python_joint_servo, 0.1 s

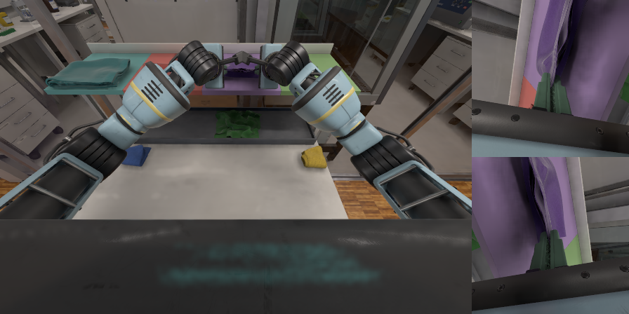R joints 71 17 -50 86 21 -66 -46, 675 -78 1172, 87 20 -44, 45 0 89, 3. L joints 75 14 -55 83 21 -65 -41, 677 42 1172, 87 -21 -44, -45 0 -89, 3. Torso joints 519. Base. Head 0 52. Camera 84 0 1437, 62 0 -78, 0 -100 0
right.servo_j([1.242, 0.295, -0.864, 1.504, 0.366, -1.150, -0.795])
right.gripper.move(0.003)
left.servo_j([1.304, 0.244, -0.959, 1.445, 0.362, -1.132, -0.717])
left.gripper.move(0.003)
torso.move(0.519)
base.move(0.000, 0.000, 0.000)
head.move(-0.001, 0.899)

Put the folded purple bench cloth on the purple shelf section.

right.servo_j([1.226, 0.303, -0.866, 1.525, 0.369, -1.165, -0.788])
right.gripper.move(0.000)
left.servo_j([1.290, 0.252, -0.961, 1.465, 0.367, -1.147, -0.711])
left.gripper.move(0.000)
head.move(-0.001, 0.898)
